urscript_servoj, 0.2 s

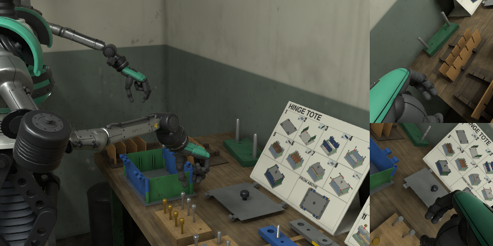R joints 35 62 -52 109 55 -49 15, 470 -217 134, 1 0 -100, 88 48 1, 27, tips 15 26 124, 23 68 126, 6 68 126, -10 40 66, -22 39 59. L joints 41 101 -62 111 93 -31 -3, 404 443 202, 0 0 -100, -97 22 0, 31, tips 15 -24 124, 23 -70 125, 6 -70 125, -10 -40 66, -21 -39 59. Torso joints 418. Base. Camera 208 -1320 664, 21 93 -31, 98 -22 0
servoj([0.6094, 1.0849, -0.9054, 1.9043, 0.9584, -0.8486, 0.2567]) # right
rq_move(183) # right
set_thumb([0.015, 0.026, 0.124]) # right
set_index([0.023, 0.068, 0.126]) # right
set_middle([0.006, 0.068, 0.126]) # right
set_ring([-0.010, 0.040, 0.066]) # right
set_little([-0.022, 0.039, 0.059]) # right
servoj([0.7233, 1.7666, -1.0878, 1.9288, 1.6223, -0.5368, -0.0519]) # left
rq_move(173) # left
set_thumb([0.015, -0.024, 0.124]) # left
set_index([0.023, -0.070, 0.125]) # left
set_middle([0.006, -0.070, 0.125]) # left
set_ring([-0.010, -0.040, 0.066]) # left
set_little([-0.021, -0.039, 0.059]) # left
set_torso([0.418])
set_base([0.000, 0.000, 0.0000])

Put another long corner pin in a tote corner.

servoj([0.5953, 1.1277, -0.9315, 1.8464, 1.0018, -0.7742, 0.2116]) # right
set_index([0.023, 0.067, 0.126]) # right
set_middle([0.006, 0.068, 0.125]) # right
set_little([-0.021, 0.039, 0.059]) # right
servoj([0.7229, 1.7647, -1.0875, 1.9267, 1.6212, -0.5376, -0.0521]) # left
rq_move(174) # left
set_index([0.023, -0.069, 0.125]) # left
set_ring([-0.010, -0.041, 0.066]) # left
